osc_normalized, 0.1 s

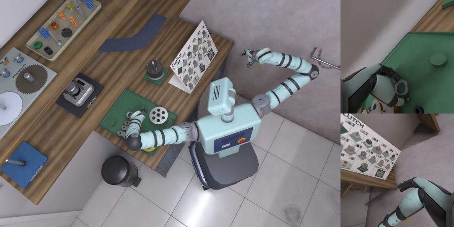R 395 -266 1095, 0 0 -100, 100 0 0, 81, tips 13 -10 103, 18 89 104, 3 89 105. L 388 539 818, 0 0 -100, -76 -65 0, 39, tips 13 -14 105, 20 -66 105, 6 -65 105. Base. Camera -250 330 2351, 35 -3 -93, -31 -95 -8

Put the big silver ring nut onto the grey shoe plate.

[0.000, 0.000, 0.000, 0.000, 0.000, 0.000, -1.00, 0.000, 0.000, 0.000, 0.000, 0.000, 0.000, 0.000, 0.000, 0.000, 0.000, 0.000, 0.000, 0.000, 0.000, 0.000, 0.23, 0.000, -0.014, 0.001, 0.000, 0.006, 0.000, 0.001, 0.008, -0.001, 0.000, 0.000, 0.000]
